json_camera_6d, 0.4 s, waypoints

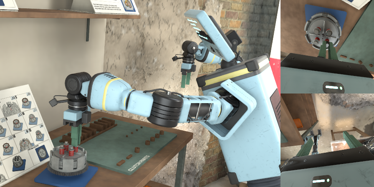R 255 -53 2054, -9 97 23, 35 -19 92, 100. L -223 167 1260, -9 97 23, 30 -20 93, 9. Base. Camera 602, 9 -97 -24
{"right": {"position": [0.255, -0.053, 2.054], "rotation": [-0.934, -0.161, 0.319, 0.346, -0.189, 0.919], "gripper": 0.100}, "left": {"position": [-0.223, 0.167, 1.260], "rotation": [-0.951, -0.154, 0.270, 0.297, -0.198, 0.934], "gripper": 0.009}, "base": [0.000, 0.000, 0.000]}

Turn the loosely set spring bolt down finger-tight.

{"right": {"position": [0.255, -0.053, 2.054], "rotation": [-0.934, -0.161, 0.319, 0.346, -0.188, 0.919], "gripper": 0.100}, "left": {"position": [-0.223, 0.167, 1.260], "rotation": [-0.383, -0.254, 0.888, 0.919, -0.010, 0.393], "gripper": 0.000}, "base": [0.000, 0.000, 0.000]}
